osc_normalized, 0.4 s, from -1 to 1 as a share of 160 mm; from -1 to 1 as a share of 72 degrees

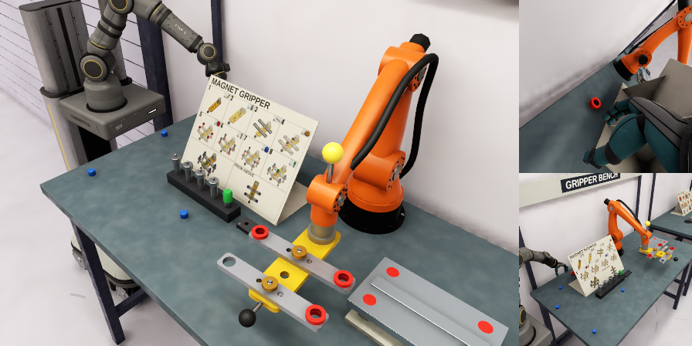R 522 189 89, -1 -1 -100, 99 -15 -1, 54, tips 13 6 105, 18 72 105, 3 72 105. Base. Camera 1367 -777 782, -48 64 -60, 80 61 1

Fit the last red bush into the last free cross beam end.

[0.334, 0.039, -0.113, 0.000, 0.000, 0.000, -0.33, 0.000, 0.000, 0.000, 0.000, 0.000, 0.000, 0.000, 0.000, 0.000, 0.000, 0.000, 0.000]
